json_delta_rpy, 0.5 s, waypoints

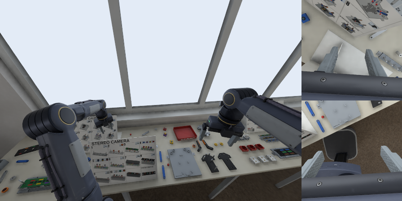R 398 -191 430, 0 0 -100, 0 -100 0, 110. L 466 454 241, 1 -1 -100, 77 -63 1, 52. Base. Camera 56 28 829, 81 19 -55, 24 -97 0

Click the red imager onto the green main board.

{"right": {"position": {"x": 1.4, "y": -5.8, "z": -2.0}, "rotation": {"roll": 0.2, "pitch": 0.0, "yaw": -0.1}}, "left": {"position": {"x": 3.4, "y": -5.4, "z": 2.0}, "rotation": {"roll": 0.2, "pitch": 0.1, "yaw": 0.5}}, "base": {"forward": 42.2, "left": -96.1, "turn_left": -8.3}}
